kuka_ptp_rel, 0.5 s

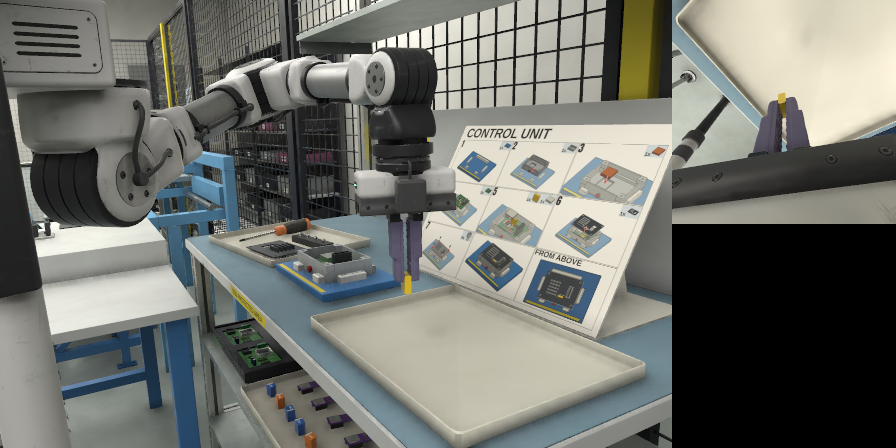R joints -29 106 80 131 71 86 23, 509 -225 961, 0 -1 -100, 80 -59 1, 7. Torso joints 608. Base. Camera 48 -628 1145, 65 74 -20, 75 -66 -5

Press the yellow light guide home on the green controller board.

PTP_REL {A1 -23.11, A2 -3.29, A3 -2.71, A4 1.61, A5 0.64, A6 3.89, A7 12.19}
GRIP(0.0)
